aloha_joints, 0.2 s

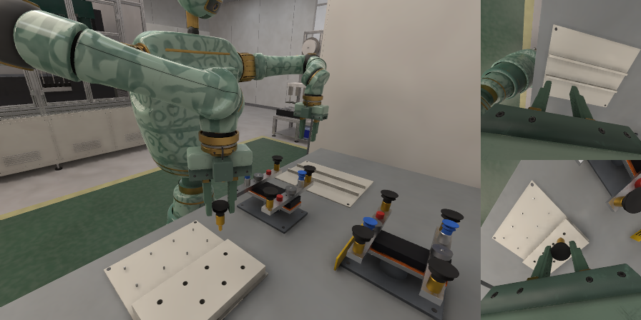R joints 110 49 -117 105 -110 86 -119, 466 -255 136, 1 -1 -100, 53 85 0, 33. L joints 106 65 -107 129 118 -98 4, 366 271 151, 0 0 -100, 100 1 0, 37. Torso joints 365. Base. Camera 754 -508 393, -63 67 -38, 72 69 2
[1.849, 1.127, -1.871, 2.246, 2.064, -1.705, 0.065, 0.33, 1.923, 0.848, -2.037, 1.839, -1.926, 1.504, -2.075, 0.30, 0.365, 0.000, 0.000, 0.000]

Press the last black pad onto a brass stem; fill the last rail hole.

[1.848, 1.128, -1.871, 2.247, 2.062, -1.705, 0.065, 0.33, 1.921, 0.805, -1.990, 1.948, -1.941, 1.528, -1.824, 0.22, 0.365, 0.000, 0.000, 0.000]
